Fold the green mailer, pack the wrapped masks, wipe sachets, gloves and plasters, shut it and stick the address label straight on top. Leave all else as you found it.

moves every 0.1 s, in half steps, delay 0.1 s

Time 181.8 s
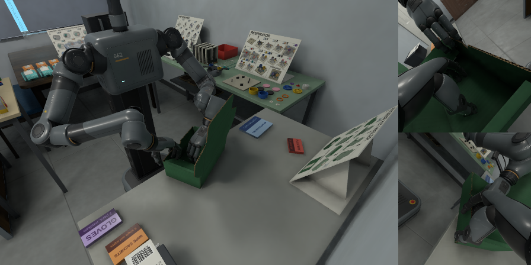C538 R463648398504600500566498575039t517517624i526576625m506569619r485577621e364613395 L495660416502600501567498574068t517496623i528410625m506412624r484411621e507626517

R537536451497472508500t500505500i500495500m500503506
R542530451498468506500t500504500i500495500m500504502
R532512462499474502500t499504500i500495500 L500522503
R517510476499488502500t498504500 Lm500494502
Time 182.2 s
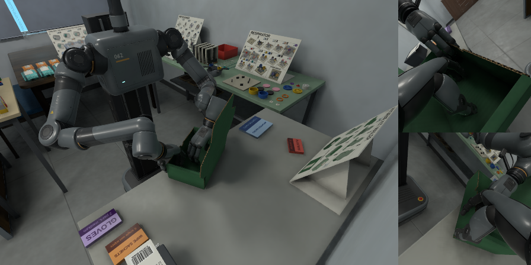C538 R467652392502600500552499585034t519521624i526571625m506573625r485576621e375611391 L496660416502600501567498574069t517496623i527411624m506410624r484411621e507626517

R509510484t497499500i499494500
R504512483i499494500 Lm500497502
R504514483i499494500
R505512486i499493499 Li500500501m500498502
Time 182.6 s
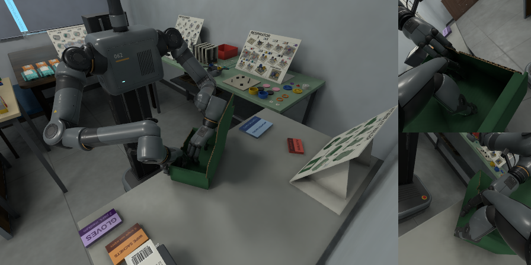C538 R469653388501600500544499590030t520524624i525566625m506575624r485576621e379610390 L495660416502600501567498574069t517496623i527413625m506407624r484411621e507626517

R505510489i499493499 Li500499501m500499502
R504510488i499493499 Lm500500502
R502510487 Lm500501502
R502510487i499494500 Li500498499
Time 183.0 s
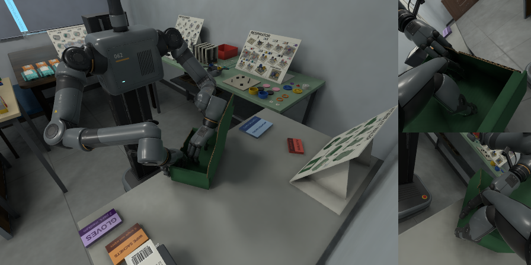C538 R469654387501600500544500590028t520524624i525561625m506575624r485576621e379610391 L495659416502600501568498574069t517496623i527413625m506407625r484411621e507626517

Lm500502501
R504506491i499494500 Li500497499m500502501
Rt499507499i500496498m500499500r500499500 Li500499500m500503501
Rt501522494i499489495m500495499r500497499
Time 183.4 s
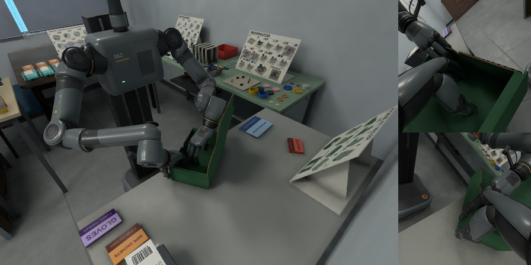C538 R469655386501600500544500590027t518522624i524556626m506575624r485576621e379610391 L495660415502600501568498574070t517496623i527411624m506408624r484411621e507626517

Rt503533489i499484492m500491498r500495499
Rt503533487i499486493m500489497r500494499 Lm500503502
Rt501525489i499488494m500490497 Lm500503502
Ri499486494m500492498r500496500
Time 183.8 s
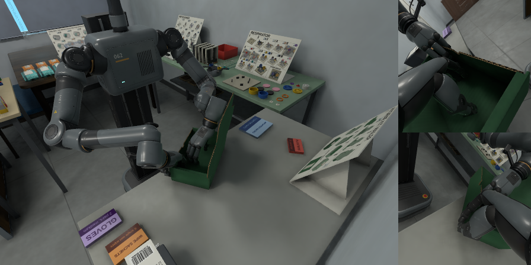C538 R469656385501600500544500590005t520537621i524548622m506570623r485572620e379610391 L495660415502600501568498573069t517496623i527412625m506410624r484411621e507626517

Rt501523489i499484493m500493498r500496500
R507498500t502524489i499482493m500494499
Rt503525488i498482492m500494499r500496499
Rt503527487i498481491m500494499
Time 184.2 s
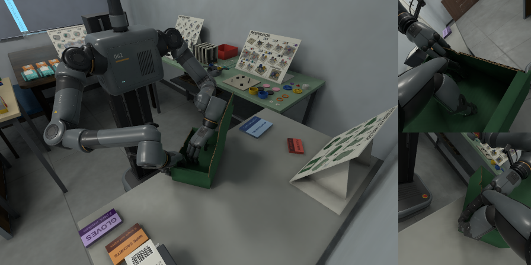C538 R469656386501600500545500589001t519539621i524548623m506564622r486568620e379610391 L495660415502600501568498573068t517496623i527411625m506411625r484411621e507626517

Rt503528487i498480490
R505500496t503527487m500493498r500497500 Li500499500
Rt503528486m500492497
Rt503529486
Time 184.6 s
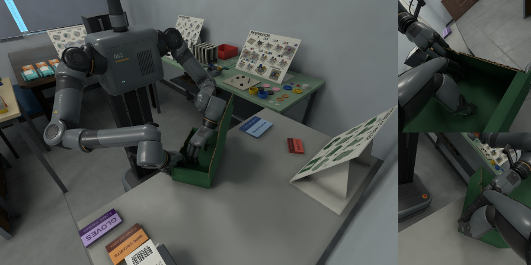C538 R469656386501600500544500590000t518538621i523547624m506563623r486566620e379610391 L495660415502600501568498574068t517496623i527411625m506411625r484411621e507626517

R505500496r500497499
hold
R505500493
R504500491m500492498
R503502485
R501502481t504529486 Lm500502501
R499504480t504529486m500491497
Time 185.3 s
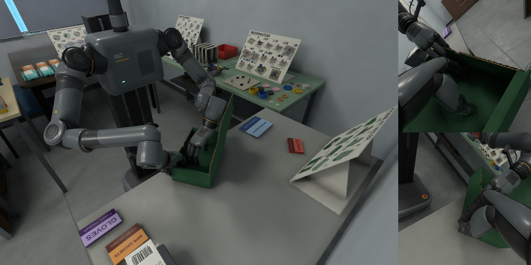C538 R469656385501600500544499590000t518539622i523547624m506563624r486566620e379610390 L495660415502600501568498574069t517496623i527411625m506410625r484411621e507626517

R499506480
R498508479 Li500501500
R496512478
R498512479t504528486m500490496 Li500502500m500505501
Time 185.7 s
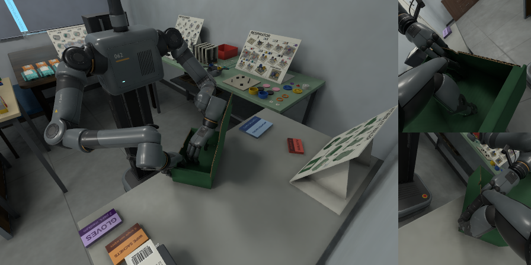C538 R469656384502600500544499590000t517540621i524548624m506563624r486566620e380610390 L495660416502600501568498574070t517496623i528410625m506409624r484411621e507626517

hold
Li500502500m500506502
Rr500497499 Lm500506502
Lm500507502
R497508483
R497504483
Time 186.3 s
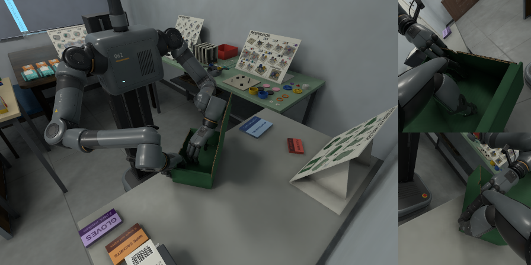C538 R469656383502600500544499590000t517541621i524548624m506564624r486567620e380610390 L495660416501600501568498573069t517496623i527412625m506409624r484411621e507626517

R497502483 Li500499500
R497498483 Lm500507501
R499496484 Lm500508501
R498494486
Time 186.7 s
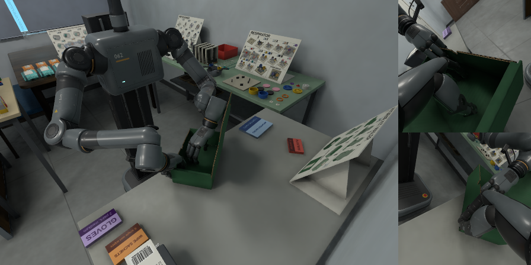C538 R469655382502600500544499590000t517541621i524548624m506564624r486568620e380610390 L495660415501600501568499573069t517496623i527411625m506409625r484411621e507626517

R499492487 Lm500509501
Lm500510501
hold
Rt505527486 Lm500510501
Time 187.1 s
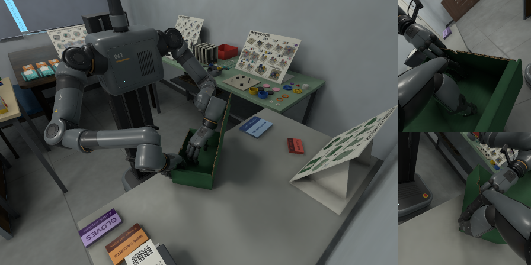C538 R469655382501600500544499590000t517541621i524548624m506564624r486568620e380609390 L494660415501600501568499573069t517496623i527411625m506409624r484411621e507626517

hold
Lm500511501
hold
hold
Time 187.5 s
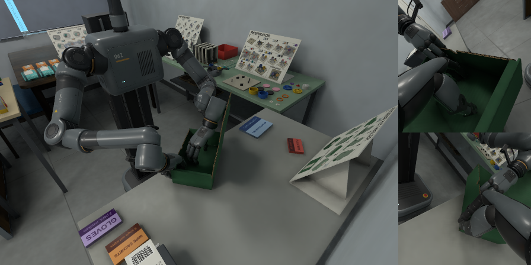C538 R469655382501600500544499590000t517541621i524548624m506564624r486568620e380609390 L494660415501600501568499573069t517496623i527411625m506409624r484411621e507626517

Lm500512501
R499496492498500499500t505526487m500490496
R501496491498492499500t503514494i499492496m500496498r500500499 L506522509506500499500
R503494490500484500500t501491501i501513501m500506500r499506501 L506524509504500501500m500513501
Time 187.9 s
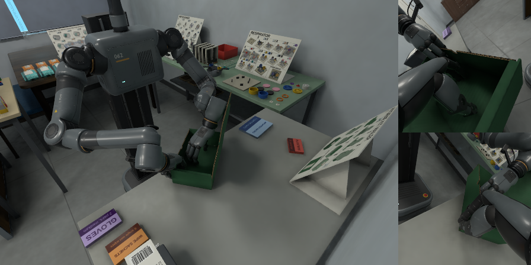C538 R469655382501600500544499590000t517541621i524548624m506564624r486567620e380609390 L494660415501600501568499573069t517496623i527411625m506409625r484411621e507626517

R503494492499480502500t500477502i502523501m500510500r499507501 L506524509504500501500
R505496496497480500500t499475503i502524500m500511500r499508501 L507524510506500499500m500512500
R507498497500480500500t498478501m500509499 L507524510506500499500
R507500497500482500500t499492500m500506499r500502500 L509524511
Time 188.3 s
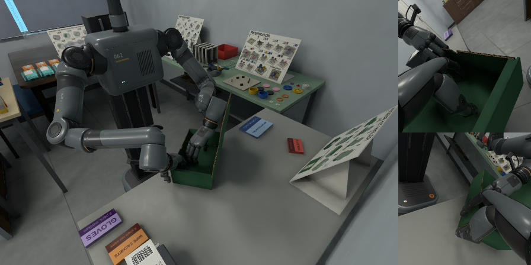C538 R469654381501600499530500595036t517520624i526572625m506575625r485576621e384607389 L494660415500600498568502573068t517496623i527411625m506413625r484411621e506626518

R506500499500488500500t500499500m500504500 Lt500499500m500506500
Lm500504500
R503502500m500501501 Lm500503500
Rm500499500 Lt501500501m500501501
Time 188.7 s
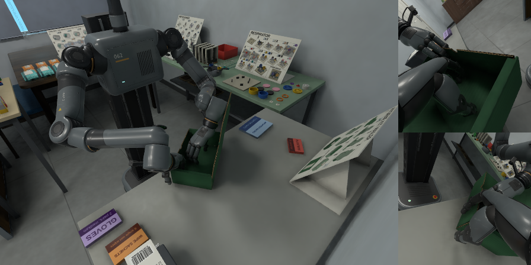C538 R470654380501600500523500597045t517517624i526576625m506580624r485577621e387606388 L495660416500600499568501573064t516495623i527411625m506417624r484411621e507626518

Rm500499500 Lt501501501m500500501
Rm500498500 Lm500499501
R501502498 L505524506
Rm500498500 Lt501503500m500498501
R501502498m500498500 Lm500497501
Rm500497500 Lt501504500m500496501
Lm500495501
Lt501505500i500501500m500494501
R503492500503500500500m500497500
R503480502511500498500 Lt502506500m500493501
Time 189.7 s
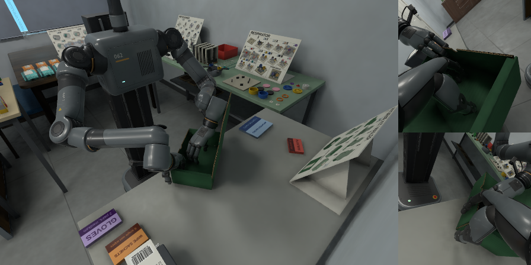C538 R470654381501600500523500597043t517517624i526576625m506578625r485577621e387607388 L495660416501600500568500573064t516493624i527410624m506415624r484411621e507626518

R503474500521500495500 Lt502507499m500492501
R501478496532500493500m500498499 Lm500491501
R500482490537500492500 Lt502508499m500490501
R499488487537500492500 Lt501506500i500502501
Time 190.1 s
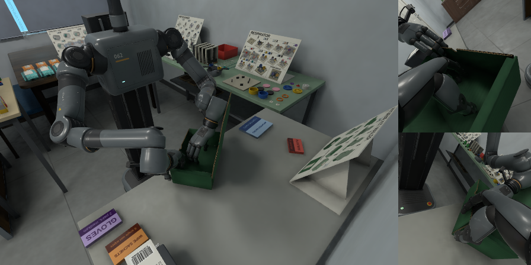C538 R470649382505599514523485596043t517517624i526576625m506576625r485577621e388606388 L495660416500600500568500573066t517495623i528410624m506414624r484411621e507626518

R499490487537500492500 Lm500490501
R499490487537500492500 Li500502501m500490501
R499488487535500493500 L502522504504500501500
R499486487532502493500e523488499 Lt500497500m500501500
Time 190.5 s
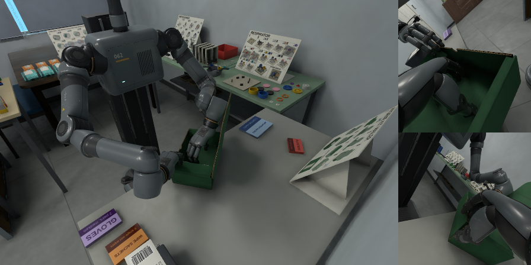C538 R470646380511592538521461589042t517517624i526576625m506576624r485577621e393606389 L495660416500600499568501573071t518498624i527410625m506410624r484411621e507626518

R501488491522504496500e511486495 Lt500490500i500504500m500505500
R501494496m500501500 Lt500482500i499508500m500507500
R501498498503500500500t500502500 Lt500479500i499509500m500508500
Lt500482500m500506500
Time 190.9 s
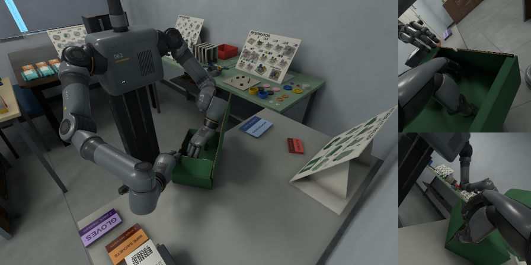C538 R469643379515582555521443580043t517516624i526576625m506575624r485577621e396604388 L495660416499600500568501573070t517497623i527411625m506410624r484411621e507626518

Lt500489500i500506500m500502500
Rt500502499 L503524502t501495500i500504500m500499500
Rt500503499 Lt501498500i500502500m500498500
R503504500497500505500 Lt501500500i500501500m500497500
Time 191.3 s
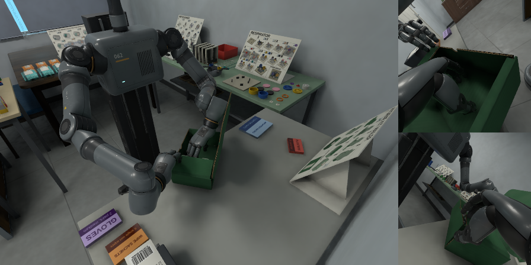C538 R469643379515582555520443579043t517516624i526576625m506576624r485577621e396604389 L495660416500600500568500573060t517491624i527413625m506415624r484411621e507626518

R504506501492502514500 Lt500501500
R503508502492502521500t499502500 Lt500501500
R505506503491500523500 Lt500502500i500499500
R509506501493500517500t500500501 Lm500498500
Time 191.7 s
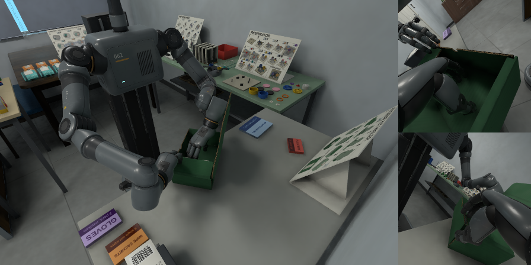C538 R469643380507586551527449582041t517518623i526576625m506576624r485577621e396603388 L495660416500600500569500573062t517492623i527413625m506414624r484411621e507626518

R514504498t500499501m500500501 Lt500502500
R518504496t500499500
R519504494 Lt500503500m500498501
R523506495502500494500
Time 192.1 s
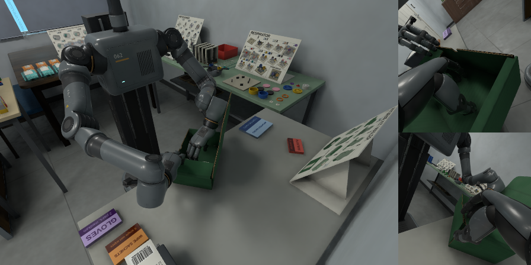C538 R471644379502587549530453583043t519516624i526576625m506577625r485577621e399602388 L495660416500600500568500573063t517492623i527413624m506412624r484411621e507626518

R526506494502500487500t498501500
R527506492504502481500
R526506494505502479500m500500499
R521506495503500485500
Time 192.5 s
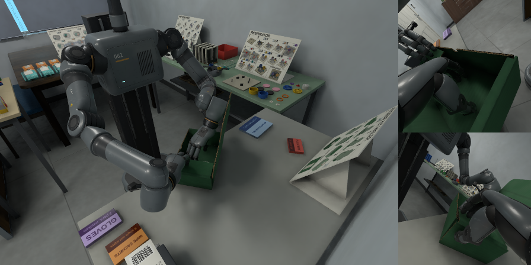C538 R476645378512585551525448582044t517516624i526576625m506577625r485577621e404600389 L495660416500600500568500573063t517492623i527413625m506412624r484411621e507626518

Rt499502500
Rt499503499
hold
hold
R506506502492498501500t500503500
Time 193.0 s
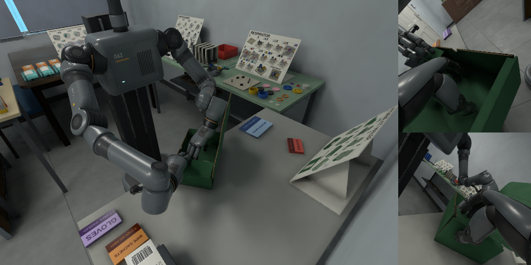C538 R478645378515584552522446581044t516516623i526576625m506577624r485577621e407600390 L495660416500600500569500573063t517492623i527413625m506412624r484411621e507626518

R513516506479494505500
R515520510469494510500
R511516513463496511500
R505514511461498509500t501501500
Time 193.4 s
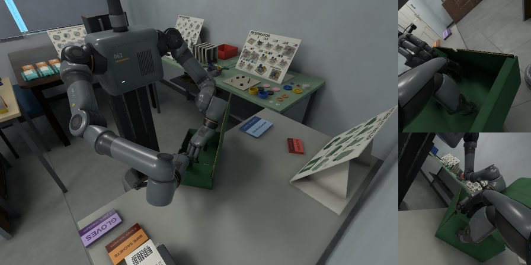C538 R479647379511591540521459589042t516518623i526576625m506577624r485577621e405601390 L495660416500600500568500573063t517492623i527413625m506412624r484411621e507626518

R504514508463500508500e465504490
R504516508463500508500e471500489
R503522507463500508500
R504520505473500508500t500500501
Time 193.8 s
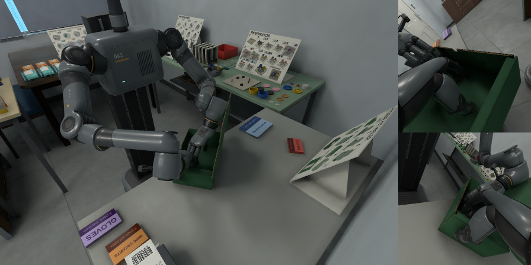C538 R480650381504599512522487597042t517518623i526576625m506577624r485577621e398602388 L495660416500600500568500573063t517492623i527413625m506412624r484411621e507626518

R504510501488500504500
hold
Rt500501499i500500499
Rt500503499r500499500
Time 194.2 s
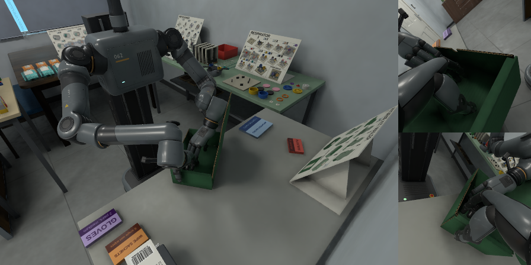C538 R480652381501600499523501597043t517517624i526576625m506577624r485577621e397602388 L495660416500600500568500573063t517492623i527413625m506412624r484411621e507626518

R502504497t500502499m500496500r500495500
R501506496t500501500i500501501m500500501
R499508494t501515498i499493500m500497500
R499508492t502528493i499485498m500494498
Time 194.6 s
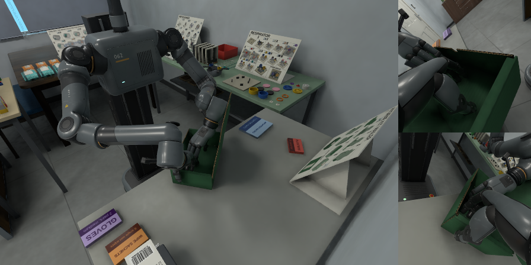C538 R480652381501600499523500597042t517518624i526577624m506576625r485573621e396602388 L495660416500600500568500573063t517492623i527413625m506412624r484411621e507626518

R499508492t503535489i498481496m500490497r500494499
R502508494t504528490i499485496m500493498
R506508499t505528489i499486496m500491498r500495499
R506508502i499486496m500493499r500496499
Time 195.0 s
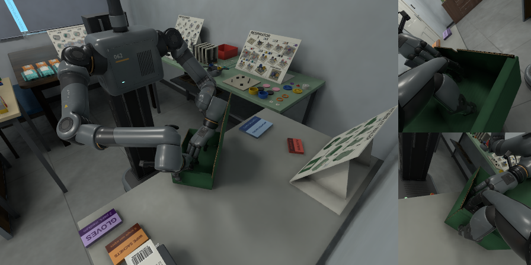C538 R479653379501600499523501597017t516532621i525564623m506568622r485569621e396602388 L495660416500600500569500573063t517493623i527414625m506413624r484411621e507626518

R507510500t504526490i499485495m500493499
R506512499t504526489i499485495m500494499r500497500
R506514499t504526489i499485495m500494499 L505524506
R507514500r500498500
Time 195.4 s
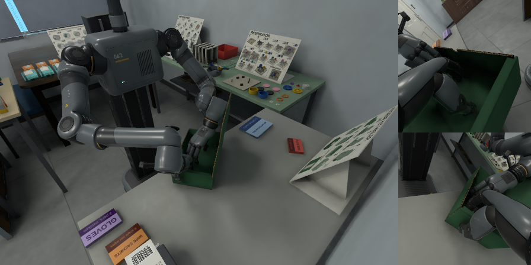C538 R479653378501600499523501597011t517535621i525562623m506563622r486564620e397602388 L495660416500600500569500573063t517493623i527413625m506413624r484411621e507626518

R507516500t504525490i499486496m500494499r500498500
R509516501m500494498r500498500
Ri499486495r500498500
Rm500493497r500497499
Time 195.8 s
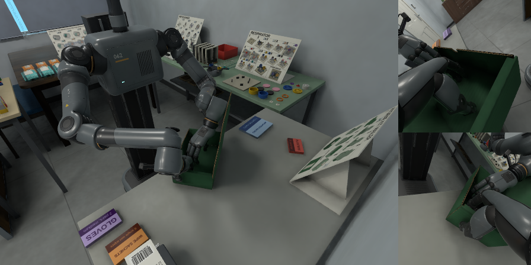C538 R479654377501600499523501597004t517540620i525560623m506561622r486562620e398602388 L495660416500600500568500573063t517492623i527413625m506413624r484411621e507626518

hold
R506516502
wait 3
L503524502
hold
hold
R506514502t503521491m500493497 L505508503
R506510502 L505494503
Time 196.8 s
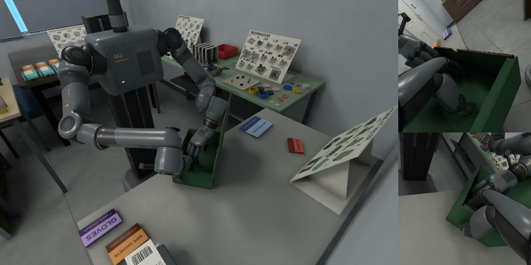C538 R479654377501600499523501597003t517540620i525559623m506560622r486561620e398602388 L495660416500600500568500573063t517493623i527413625m506413624r484411621e507626518

R506508502 L503480502
R502506501500502500500 L500470500t500502500i500499500
R493506503500508500500 L503478492
R488506504500516500500t504523491i499485495m500490496r500497499 L509490487501500498500
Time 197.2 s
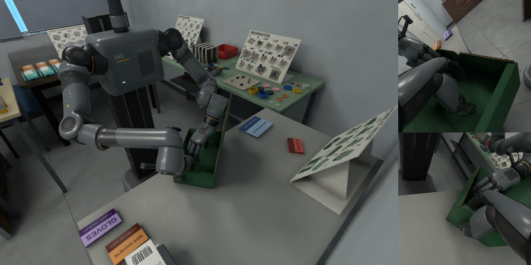C538 R480653377501600499523500597004t517539620i525559623m506560622r486561620e398602388 L495656417499600501568500573067t516495623i527412625m506411625r484411621e508626518

R482506504500520500500 L513498485
R478506504500524500500 L514498488
R475504507500528500500 L514498488501502498500
R474504509500530500500i499484493m500489494 L512498486
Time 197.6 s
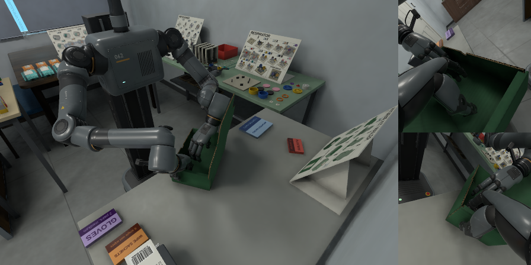C538 R477653378501600499536500593003t516540621i525559624m506560623r486561620e390604387 L498655414500600502568499573068t516496623i527411625m506411625r484411621e509624515

R475506511502530501500 L513498485503500500500
R476506513502530501500 L513498485
R478506514500530500500 L512498486501500498500
R480504515500530500500 L512498486
